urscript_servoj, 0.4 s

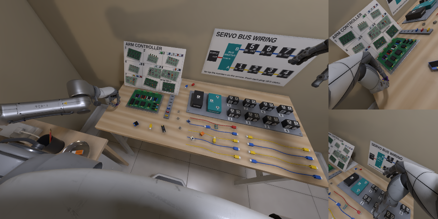R joints 55 94 -44 97 -71 58 -166, 584 -366 390, -5 29 -96, 99 17 0, 104, tips 9 -10 133, 25 112 135, 6 113 135, -11 113 131. L joints 2 84 -35 126 37 -34 42, 490 413 77, 2 -1 -100, -94 33 -2, 3, tips 16 -35 134, 18 -61 135, 7 -47 69, -11 -46 61. Torso joints 761. Base. Head 14 54. Camera 124 18 650, 56 14 -81, 25 -97 0
servoj([0.9619, 1.6359, -0.7692, 1.6972, -1.2363, 1.0052, -2.9057]) # right
rq_move(0) # right
set_thumb([0.009, -0.010, 0.133]) # right
set_index([0.025, 0.112, 0.135]) # right
set_middle([0.006, 0.113, 0.135]) # right
set_ring([-0.011, 0.113, 0.131]) # right
servoj([0.0339, 1.4685, -0.6180, 2.1940, 0.6538, -0.5972, 0.7353]) # left
rq_move(247) # left
set_thumb([0.016, -0.035, 0.134]) # left
set_index([0.018, -0.061, 0.135]) # left
set_middle([0.007, -0.047, 0.069]) # left
set_ring([-0.011, -0.046, 0.061]) # left
set_torso([0.761])
set_base([0.000, 0.000, 0.0000])
set_head([0.2504, 0.9500])

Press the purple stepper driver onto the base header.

servoj([0.9619, 1.6356, -0.7695, 1.6970, -1.2371, 1.0048, -2.9056]) # right
set_middle([0.007, 0.113, 0.135]) # right
servoj([0.1182, 1.1775, -0.5668, 2.2066, 0.3842, -1.1535, 1.1674]) # left
rq_move(255) # left
set_thumb([0.017, -0.047, 0.130]) # left
set_index([0.019, -0.050, 0.132]) # left
set_middle([0.007, -0.048, 0.068]) # left
set_base([0.000, 0.000, 0.0004])
set_head([0.2520, 0.9487])
